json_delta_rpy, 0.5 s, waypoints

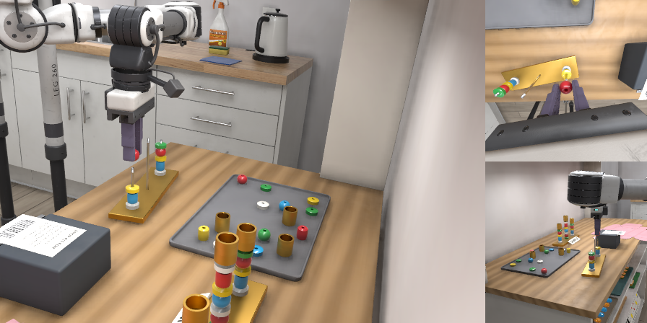R 596 -28 132, 0 1 -100, 40 -92 -1, 23. Base. Camera 1141 -587 436, -45 81 -37, 85 52 9

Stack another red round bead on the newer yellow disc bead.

{"arm": {"position": {"x": -0.3, "y": -0.4, "z": -43.5}, "rotation": {"roll": -0.1, "pitch": -0.1, "yaw": 0.0}, "grip": 0.17}, "base": {"forward": -0.3, "left": 0.1, "turn_left": 0.0}}
